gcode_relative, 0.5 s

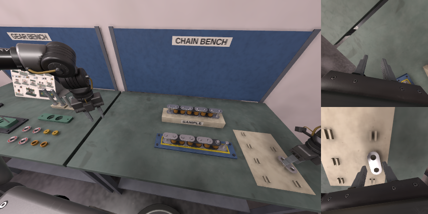R 462 -537 43, 0 0 -100, 31 -95 0, 46. L 430 404 171, 0 0 -100, 68 -73 0, 39. Base. Camera 133 17 561, 74 15 -66, 20 -98 0

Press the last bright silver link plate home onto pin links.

T1 G91 G1 X0.9 Y-1.9 Z-11.5 A0.5 B0.1 C0.0 S45.6
